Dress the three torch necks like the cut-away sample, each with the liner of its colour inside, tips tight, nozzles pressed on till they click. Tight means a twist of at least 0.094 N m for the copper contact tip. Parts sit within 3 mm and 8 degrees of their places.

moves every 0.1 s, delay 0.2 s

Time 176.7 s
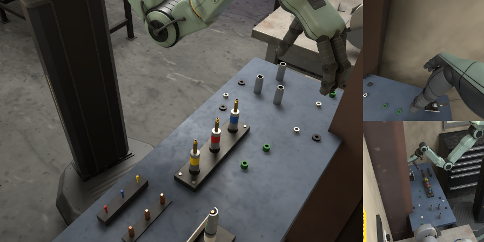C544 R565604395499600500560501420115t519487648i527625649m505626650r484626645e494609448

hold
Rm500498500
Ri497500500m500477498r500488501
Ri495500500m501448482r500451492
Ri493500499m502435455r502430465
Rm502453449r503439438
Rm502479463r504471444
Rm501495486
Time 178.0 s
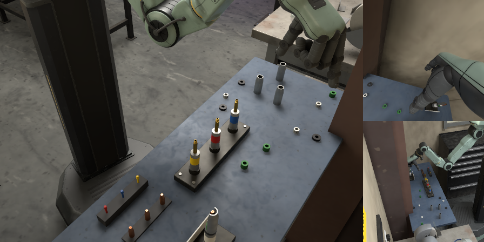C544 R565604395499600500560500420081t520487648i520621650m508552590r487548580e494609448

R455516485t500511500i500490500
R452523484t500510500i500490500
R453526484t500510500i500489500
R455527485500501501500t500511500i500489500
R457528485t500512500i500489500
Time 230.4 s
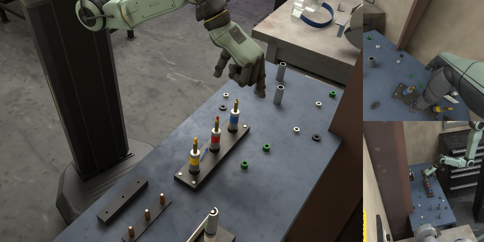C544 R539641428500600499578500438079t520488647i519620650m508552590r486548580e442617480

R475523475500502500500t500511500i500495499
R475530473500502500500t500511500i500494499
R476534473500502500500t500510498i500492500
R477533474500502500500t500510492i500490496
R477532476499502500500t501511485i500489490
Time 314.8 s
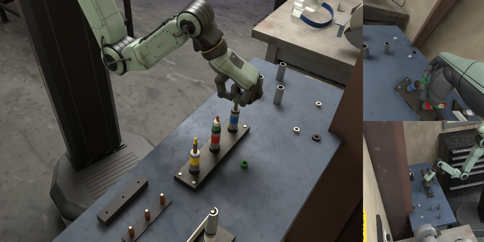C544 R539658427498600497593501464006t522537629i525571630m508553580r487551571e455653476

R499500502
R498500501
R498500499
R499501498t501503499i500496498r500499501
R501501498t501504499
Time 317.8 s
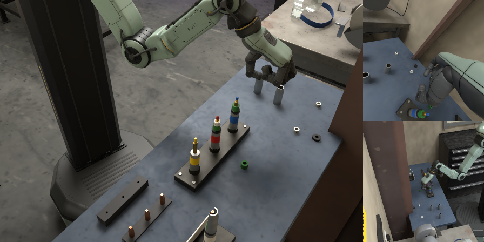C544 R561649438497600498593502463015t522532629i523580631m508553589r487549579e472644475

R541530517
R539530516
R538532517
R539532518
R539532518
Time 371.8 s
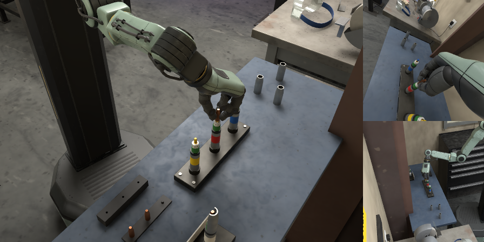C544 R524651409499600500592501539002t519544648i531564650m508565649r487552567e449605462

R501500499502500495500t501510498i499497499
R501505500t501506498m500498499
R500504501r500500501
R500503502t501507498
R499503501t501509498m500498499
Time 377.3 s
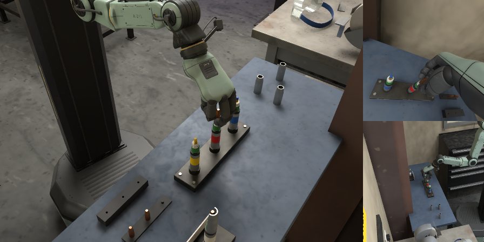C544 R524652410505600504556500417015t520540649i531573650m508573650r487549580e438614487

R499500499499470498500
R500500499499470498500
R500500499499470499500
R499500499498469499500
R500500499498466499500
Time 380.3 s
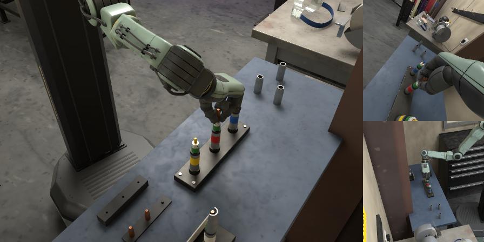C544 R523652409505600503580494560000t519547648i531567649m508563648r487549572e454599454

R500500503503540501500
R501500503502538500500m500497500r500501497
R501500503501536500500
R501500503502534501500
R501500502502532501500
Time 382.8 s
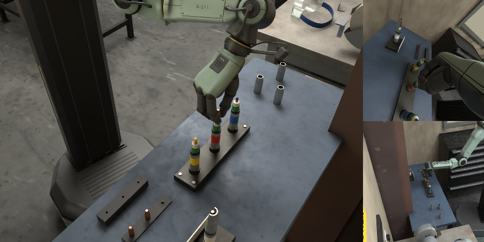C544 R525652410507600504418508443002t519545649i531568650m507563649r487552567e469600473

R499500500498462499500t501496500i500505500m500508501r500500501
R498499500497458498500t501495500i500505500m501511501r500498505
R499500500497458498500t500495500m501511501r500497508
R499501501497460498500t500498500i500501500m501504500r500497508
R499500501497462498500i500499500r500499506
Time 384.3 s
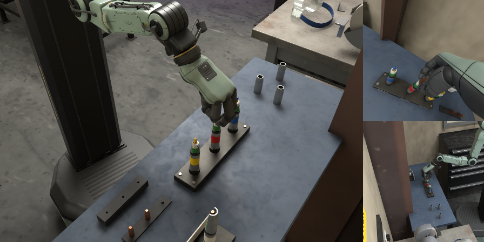C544 R523652410505600503577498436015t519539649i531573650m508573649r487548580e436614486

R500500499498469499500
R500501499499467499500
R499500499499465499500
R500499498499464499500
R500500499499462499500
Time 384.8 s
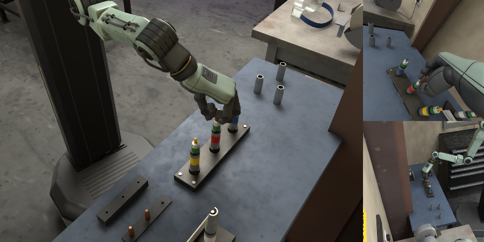C544 R523653409505600503600495492015t519539649i531573650m508573649r487548580e439611476

R500500499498460499500
R500500499498459499500
R501499499498458499500
R501499499498457499500
R501499499498457500500
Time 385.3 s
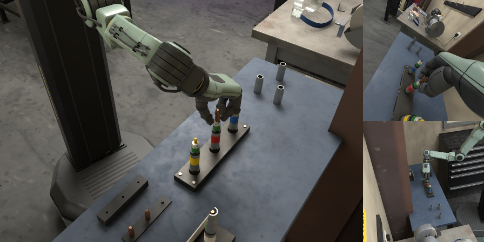C544 R523653409507600502579494562015t519539649i531573650m508573649r487548580e450603458

R501499499498458500500
R501499500498461500500t500502500i500498500m500498500
R500499501498469501500t500504500i500495500m500496500
R500498501499478501500t500504500m500501500
Rt500504500i499495500
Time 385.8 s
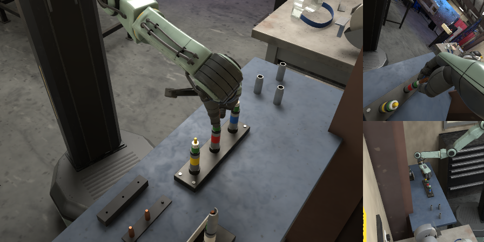C544 R524653408507600503513496599013t519540649i531572650m508573650r487548580e467586442

R499499500500497501500t500504500i499495500m500502500
Rt500504500i500495500
Rt500504500i500495500
R501500500500506500500t500502499i500499499
R500500500501522501500t501505498i499499499m500497499r500500497
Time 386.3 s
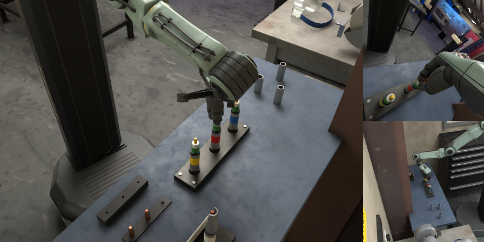C544 R523653408506600503499497600005t519545649i531564650m508574650r487548580e472580440

R499500501502535501500r500500496
R499500501502540501500t501506498i499497499m500497499
R499500501502541501500t500506498m499496499r500500497
R500500501503542500500t500507498i499497499m499495498r500500497
R500500501503542500500t501508497i499497498r500500497
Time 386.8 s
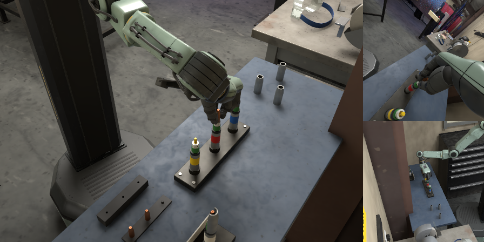C544 R523653408505600502550495587001t520548648i530563649m508573650r487548576e461591446

R500500501502543501500t501510497i499496498m500495498r500501497
R501500501502542501500m500496498r500501497
R501500500502540501500m500495498r500501497
R501500500502539501500i499495499r500501497
R501500500502537501500
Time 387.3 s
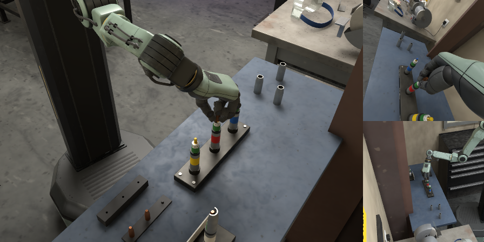C544 R522653409505600504597494524000t520549648i530562649m508571649r487549571e446606464

R501500499501534501500t501510496r500501498
R501500499501533501500
R501500499501532501500
R501500498501530501500
R500500498501529501500
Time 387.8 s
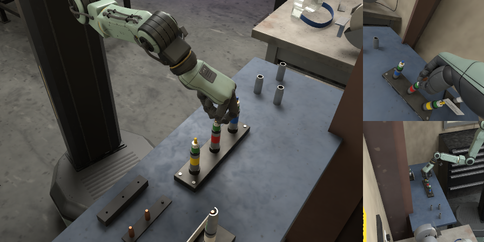C544 R523653410506600504591497458000t520549647i531562649m508571649r487551568e438613480

R500500498501529501500
R500500497501530502500
R500500497502530502500
R500500497502530502500
R499500497502531502500
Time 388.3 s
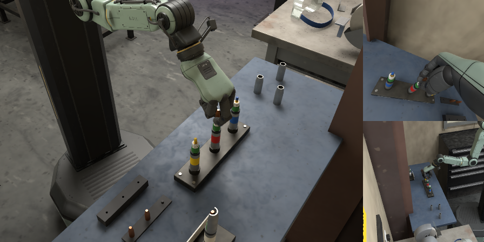C544 R524653411506600504554500416000t520548648i531561649m508570649r487551568e436614487

R499500497502533502500
R499500498502534503500t500512496r500501500
R499500498502536503500
R498500497503539503500
R498500497503541503500
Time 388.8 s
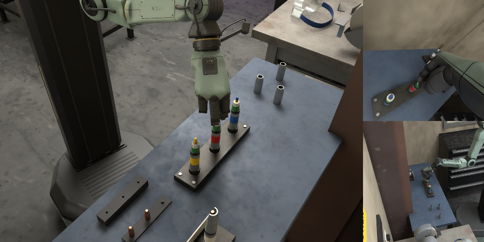C544 R525653411507600504496504400000t520548648i531561649m508570649r487551568e445612485

R498500498503542503500
R497500498504542503500t500510497i499498499m500498499
R497500498504534503500t500503499i500499500m500499500
R497500499502521502500t501500500i500501500m500501500
R497500500500494501500t501500500
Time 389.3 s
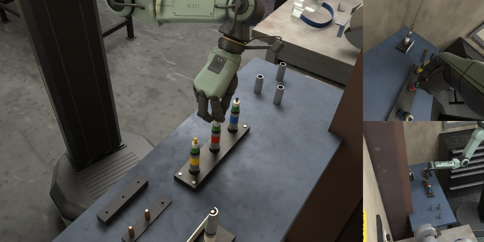C544 R525653410508600503428508431000t519547648i530560649m508570648r487552568e464604476

R497500501499470500500t501500500i500502500m500501500
R496500502498459500500t501500499i500502500m500501500
R496501502498457500500t500498499i500504500m500503500
R497502501498458500500t499497499i500505500m500504500
R497502501498461499500i500504500m500502500
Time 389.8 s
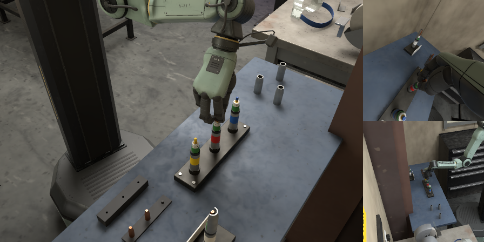C544 R525652410507600504456506411004t520544649i531563649m508571649r487552568e459607479

R496501501498463499500m500499500
R497501501497464499500
R498502500497466499500t500501500m500497500
R498502500498468499500i500499500
R498502500499469499500i500498499m500498500
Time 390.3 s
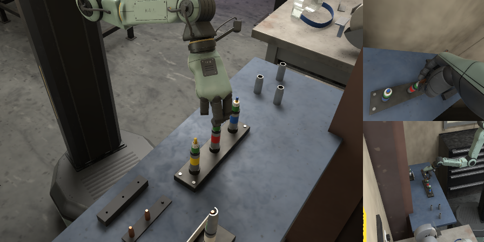C544 R524652410506600504525502403010t519541648i531568649m508573649r487552568e442613486

R498502500499470499500
R498501500498470499500i500498499
R498502500498469499500i500498500
R498502500499469499500i499497500
R498502499499469500500
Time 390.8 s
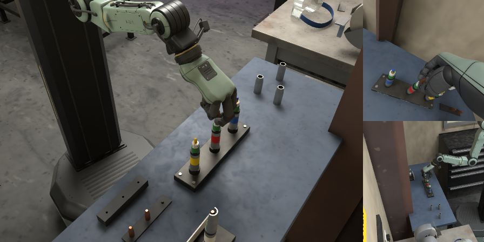C544 R524652410506600503574498432008t520542648i531568649m507570649r487552568e436614486

R498501499498468500500i499496499
R498502499499467499500
R499502499499465499500
R499502499498463499500
R498501499498462499500i499496498
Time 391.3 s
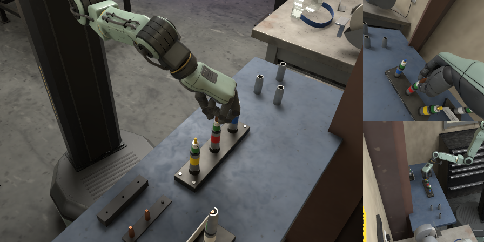C544 R523652409506600503599494485008t519542648i531567650m507570649r487552568e439612477

R498501498498460500500
R499500498498458500500i499496498
R500500498499457499500
R500500498499456499500i499495499
R500499498498456499500
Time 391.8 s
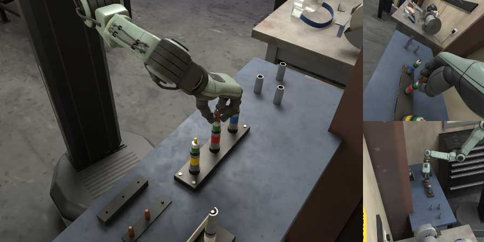C544 R523653409506600502583494556007t519542648i531567649m508570649r487552568e449604460

R500499499498456499500
R500500499498457499500t500499501i499499500m501501501r500497509
R501499499498465500500t500502501i499501500m501502501r500497512
R501499500499474500500t500503501i500502501
R500499500500484500500t500505500
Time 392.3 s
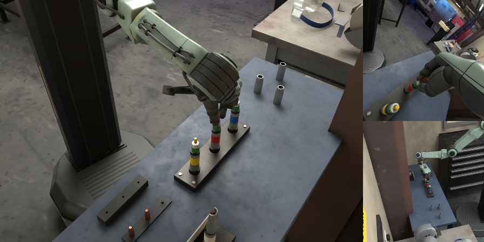C544 R524653408507600502518496598008t519541648i531567650m508571649r487550572e465587443

Rt500506500
Rt500505500i500499499
Rt500501500i500497499
Rt500504498i499495499m500497499r500500499
Rt501509496i499494498m499495498r500500496
Rt501512495i498494498m499494497
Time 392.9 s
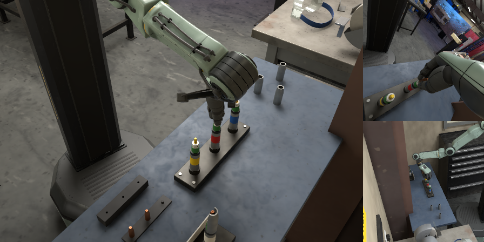C544 R524653408507600503500497600005t519547649i531568650m508572650r487549580e472580440

R500500501t501512496i499495498r500500496
Rt501513496m500495498r500500497
Rr500500497
R500499502r500500497
Rr500501497
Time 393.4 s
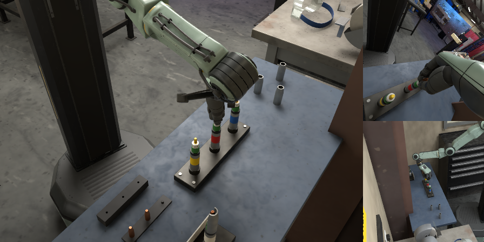C544 R524653408506600503500497600000t519548648i531564649m508570649r487549574e472580440

R500499502500506500500
R499499501501522501500r500501497
R499499502502536501500
R499499502503541501500
R499499502503542501500i499496499m500494498r500501498
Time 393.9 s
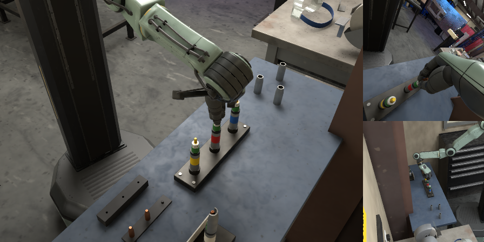C544 R524653408506600502515497599000t519549648i531564649m508570649r487550570e468584442

R500500502503542501500
R500500502502543500500
R500500501502543500500
R500500501502542500500
R500500501502541501500
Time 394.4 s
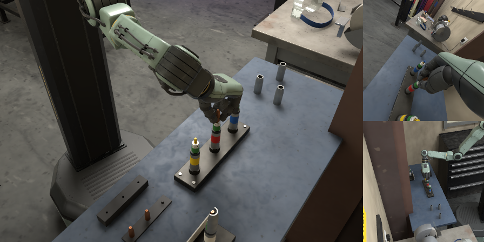C544 R523653409505600503581494559000t519549648i531564650m508570649r487551567e451601456

R501499501502539501500
R501500500502536501500
R501500500502534500500
R501500500501533500500
R501500500501531501500
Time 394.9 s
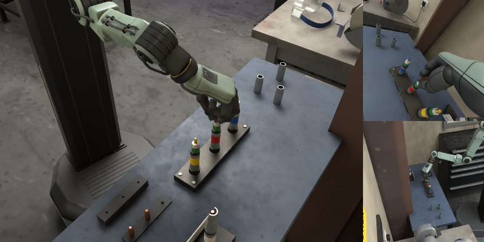C544 R523653410505600504599496487000t520549648i531564650m508570649r487551567e440611475

R501500499501530501500t500513495r500501500
R501500499501530501500
R500500499502529501500
R500500498502529501500
R500500498502530502500
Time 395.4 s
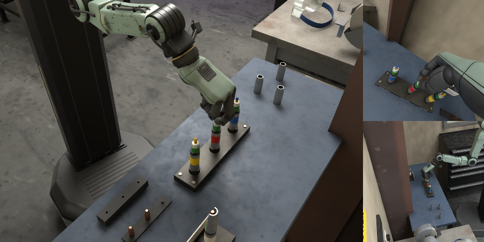C544 R523653411506600504574498433000t520549648i531564650m508570649r487552567e436614486

R500500498502530502500
R500500498502531502500
R500500497502533502500
R499500497502534502500
R499500498503537502500
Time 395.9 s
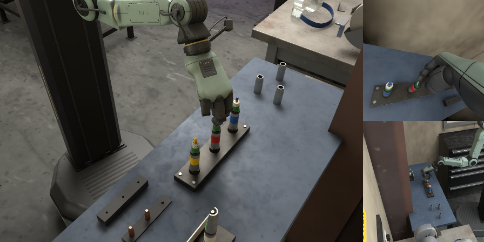C544 R524653411507600504527502404000t520549648i531564650m508570649r487552567e440613487

R499500498503539502500
R499500498504541503500
R498500498504542503500
R498500498504541503500t500510497i499498500m500496499
R498500499503533502500t500503499i500499500m500499500
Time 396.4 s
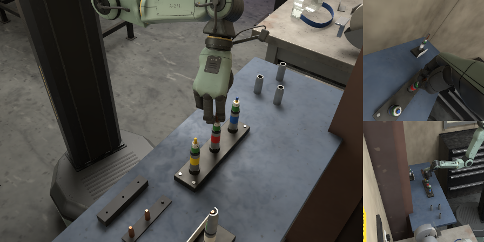C544 R525653410507600503457506410000t520548648i531563649m508569649r487552567e456608480

R497500499502519502500t501500500i500501500m500501500
R497500500501492501500t501500500
R497500501500468500500t501500500i500503500m500502500
R496500502498458499500m500502500
R496500502498457499500t500498499i500504500m500504500
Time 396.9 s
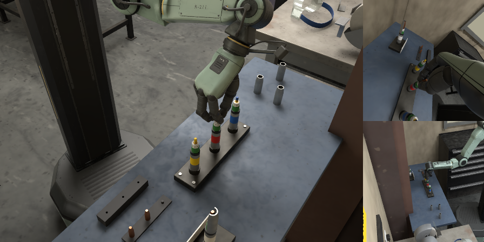C544 R525653410507600503426507433003t519545649i531563649m508570649r487552567e467602474

R497501502498459499500t499495499i500508500m500505500r500498504
R497502501498461499500t499494499i500508500m500503501r500498506
R497502500498463499500t499496500i500507500r500499506
R498501500498464499500i500502500m500499500r500499507
R498501501498466498500i500499501m500498500r500499506
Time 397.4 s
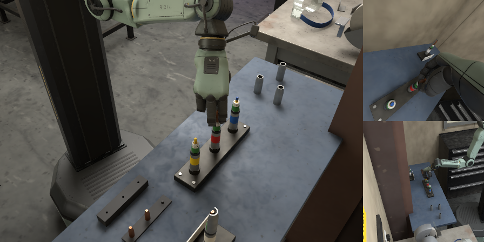C544 R524652410506600504493505400014t520540648i531572649m508575649r487550571e447611484

R498502501498468498500t500501500r500499505
R498502500498469499500i500499500m500498500r500499503
R498501500498470499500m500499500
R499501500499470499500
R499502500499470499500
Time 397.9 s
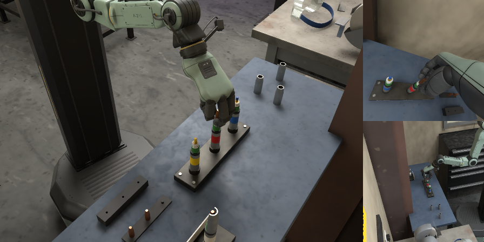C544 R524652410505600503553500415015t519539649i531573650m508574650r487549579e437614487

R499501499499470499500
R499501499499469499500
R499500499499468498500
R499500499499468498500
R499500499498466499500
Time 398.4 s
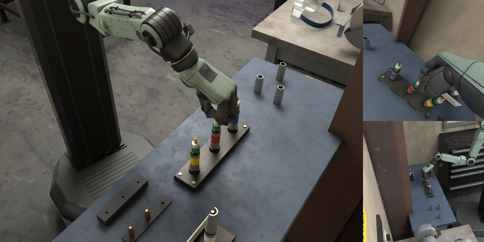C544 R523653410505600503590497458015t519539648i531573650m508573650r487548580e437613482

R500501499498464499500
R500500499499462499500
R500500499499460499500
R500500499498458499500
R500500499498458499500
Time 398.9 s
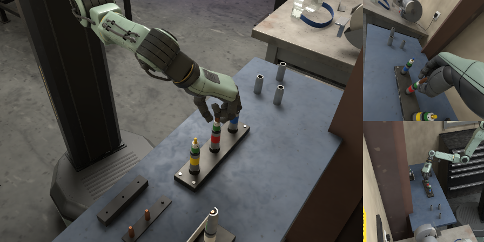C544 R523653409506600502597494522015t519539648i531573650m508573650r487548580e444608467

R501499500498457500500
R501499500498457500500
R501499500498457500500
R501499500498459500500i500499500m500498500
R501498500499466500500t500504500i500496500m500495500
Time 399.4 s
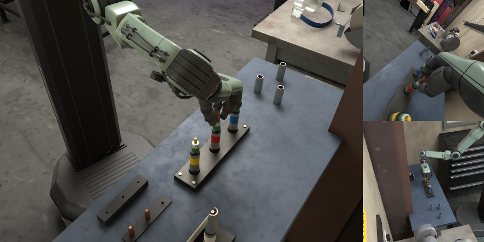C544 R523653408507600502552495585015t519539648i531573650m508573650r487548580e459594448

R500499501499475500500m500495500
R500499501499486500500t500504500i500495500m500495500
Rt500504500i500495500m500500499
Rt500504500i500495500
Rt500502500i500495500
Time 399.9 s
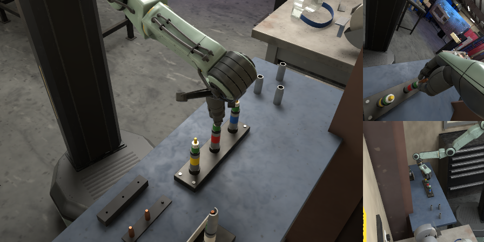C544 R524653408507600503500497600007t519543649i531569650m508569650r487548580e471581441

Rt500502499i499499499m500497499
Rt501507497i499498498m500494498r500501497
R499500500501508501500t501512496i498496498m500491498r500500496
R499500500502524501500t501513496i499495498m500492497
R498500500502537501500t501512496r500500497
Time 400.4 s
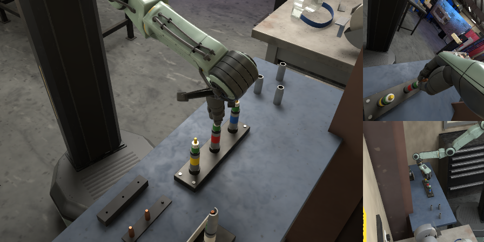C544 R524653408507600503500497600003t519545648i531565650m508569649r487548579e471581441

R498500501502541501500i499495498r500500497
R498500501503541501500r500500497
R498500501503542501500m499492496r500500497
R498500501502543501500r500501497
R498500501502543501500
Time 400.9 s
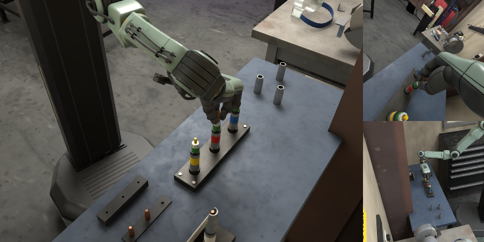C544 R523653409505600503559495581000t520547648i531564649m509568650r487549574e457595449

R499499501502542501500r500501497
R499500501502541501500
R499500501502539500500
R499499501502536500500r500501498
R499499501501534501500
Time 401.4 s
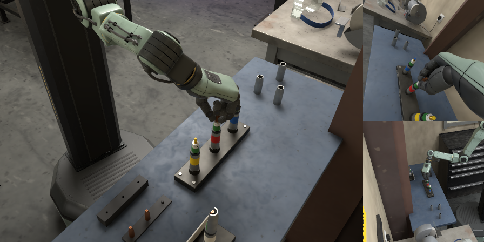C544 R523653409505600504599495514000t520548648i531564649m508568649r487550569e443609469

R500499501501533501500
R500499500501532501500
R500499500501530501500
R500500500501530501500
R500499500502530501500
